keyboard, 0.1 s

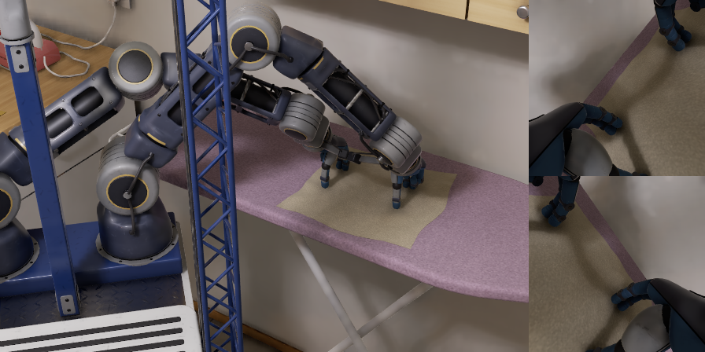R 254 1013 1459, 1 100 2, 46 -2 89, 61, tips 13 2 105, 20 76 106, 5 76 105, -8 34 55. L 119 1012 1534, 1 100 1, -52 2 -85, 61, tips 13 -2 104, 20 -76 106, 5 -76 105, -8 -34 55. Camera 1906, -1 55 83, 100 3 0

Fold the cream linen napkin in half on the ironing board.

R> f2 L> f1
